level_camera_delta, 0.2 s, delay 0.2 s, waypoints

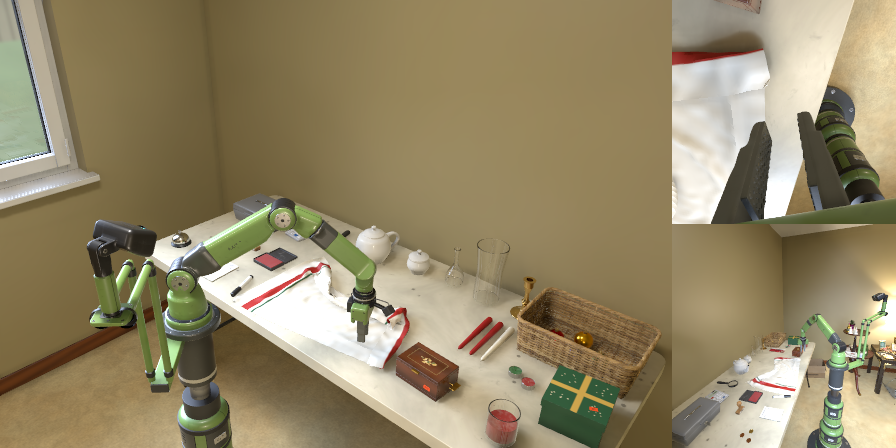R 79 1034 1298, 0 100 0, -29 0 -96, 26. Camera 1153, 0 45 89, 100 0 0

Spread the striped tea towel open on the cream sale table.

R505512504500520499500
